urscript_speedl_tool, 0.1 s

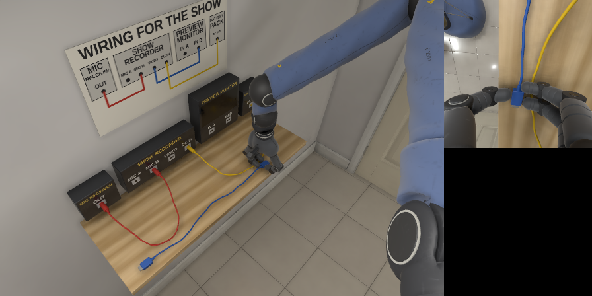R 149 845 719, 9 99 8, -73 0 69, 17, tips 0 -22 159, 15 14 160, -15 19 160. Base. Camera 850, 0 72 69, 100 0 0

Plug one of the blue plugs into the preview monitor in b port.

speedl(in_tool([0.000, 0.000, 0.000, 0.00, 0.00, 0.00]), a=5)
rq_move(230)
set_thumb([0.000, 0.000, 0.000])
set_index([0.000, -0.011, 0.000])
set_middle([0.000, 0.000, 0.000])
set_base([0.000, 0.000, 0.00])
